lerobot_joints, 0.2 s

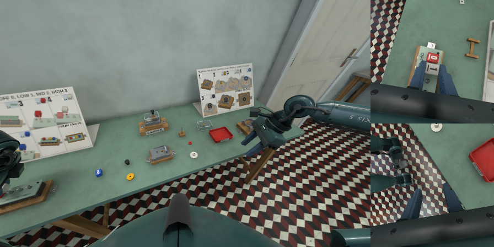R joints 104 72 -112 115 -72 64 -49, 401 -253 128, 2 40 -92, 100 -7 -1, 42. L joints 34 93 -52 107 -121 91 128, 305 596 86, -17 54 -83, 95 31 1, 26. Torso joints 354. Base. Camera 114 -3 510, 75 -3 -66, -4 -100 0
{"right_j1.pos": 104.3, "right_j2.pos": 71.8, "right_j3.pos": -112.5, "right_j4.pos": 114.5, "right_j5.pos": -71.5, "right_j6.pos": 64.2, "right_j7.pos": -49.4, "right_grip.pos": 38, "left_j1.pos": 33.5, "left_j2.pos": 92.7, "left_j3.pos": -52.5, "left_j4.pos": 106.5, "left_j5.pos": -121.5, "left_j6.pos": 91.2, "left_j7.pos": 127.7, "left_grip.pos": 23, "t1.pos": 354.4, "forward.pos": 0.0, "left.pos": 0.0, "turn_left.pos": 0.0}

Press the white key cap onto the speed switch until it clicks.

{"right_j1.pos": 104.3, "right_j2.pos": 71.8, "right_j3.pos": -112.5, "right_j4.pos": 114.5, "right_j5.pos": -71.5, "right_j6.pos": 64.2, "right_j7.pos": -49.4, "right_grip.pos": 38, "left_j1.pos": 33.3, "left_j2.pos": 92.7, "left_j3.pos": -52.8, "left_j4.pos": 106.6, "left_j5.pos": -121.8, "left_j6.pos": 90.6, "left_j7.pos": 127.7, "left_grip.pos": 12, "t1.pos": 354.4, "forward.pos": 0.1, "left.pos": 0.0, "turn_left.pos": 0.0}
